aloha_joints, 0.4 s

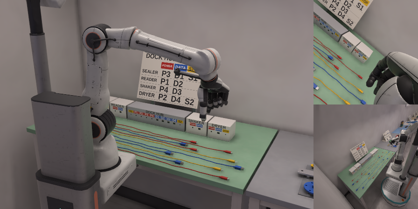R joints 84 -2 107 11 88 -118, 237 -412 288, -2 1 -100, 100 -3 -2, 32, tips 23 27 166, 24 99 157, 9 62 105, -14 57 93, -30 55 85. Torso joints 521. Base. Camera -1068 -727 831, 87 36 -35, 38 -93 -1
[1.462, -0.035, 1.859, 0.201, 1.542, -2.060, 0.24, 0.023, 0.027, 0.166, 0.024, 0.099, 0.157, 0.009, 0.062, 0.105, -0.014, 0.057, 0.093, -0.030, 0.055, 0.085, 0.521, 0.000, 0.000, 0.000]

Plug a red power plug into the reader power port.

[1.237, -0.143, 1.997, 0.297, 1.326, -1.818, 0.11, 0.025, 0.041, 0.154, 0.025, 0.089, 0.157, 0.009, 0.062, 0.106, -0.014, 0.057, 0.093, -0.030, 0.055, 0.085, 0.521, 0.000, 0.000, 0.000]
